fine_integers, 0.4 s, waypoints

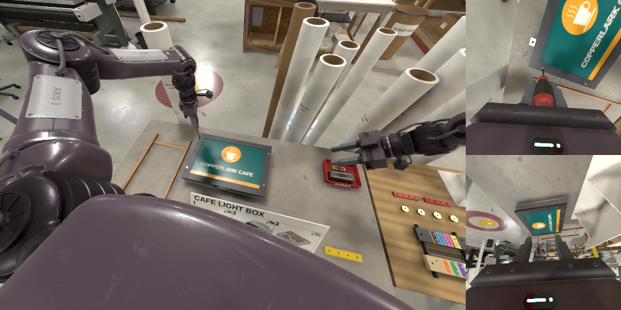R 516 -186 1176, -6 71 -71, -100 -8 1, 47. L 544 402 1083, 0 0 -100, -91 -41 0, 29. Base. Head 23 57. Camera 119 26 1625, 50 21 -84, 39 -92 0
51618,-18602,117559,-18372,17015,7681,4661,54430,40245,108274,26355,-17073,-48,2901,0,0,0,3990,9994

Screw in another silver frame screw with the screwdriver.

51706,-18571,117524,-18378,17027,7684,4661,54402,40355,107812,24777,-19391,-6,48,0,4,4,3992,9993
